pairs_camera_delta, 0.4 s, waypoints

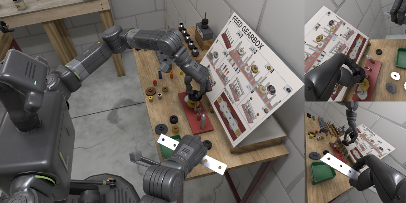R 119 159 709, 30 37 88, 47 -86 20, 26, tips 16 25 124, 24 66 125, 7 67 125, -10 43 56, -22 42 51. L 167 -33 870, 9 66 75, -89 -28 36, 11, tips 15 -31 124, 23 -56 125, 6 -58 125, -10 -43 56, -22 -42 51. Base. Camera 782, -10 -66 -74

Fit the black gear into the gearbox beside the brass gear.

R: position x=+0 y=-1 z=-1 grip=-15 thumb thumb_x=+3 thumb_y=+25 thumb_z=-8 index index_x=-2 index_y=-13 index_z=-4 middle middle_x=-1 middle_y=-10 middle_z=-3 ring ring_x=+0 ring_y=+0 ring_z=+0 little little_x=+0 little_y=+0 little_z=+0 | L: position x=+8 y=+13 z=+13 rotation rx=+0.0 ry=+0.2 rz=-0.2 grip=-11 thumb thumb_x=+2 thumb_y=-12 thumb_z=-4 index index_x=-1 index_y=+6 index_z=-2 middle middle_x=+0 middle_y=+8 middle_z=-4 ring ring_x=+0 ring_y=+0 ring_z=+0 little little_x=+0 little_y=+0 little_z=+0 | base forward=+0 left=+0 turn_left=+0.0
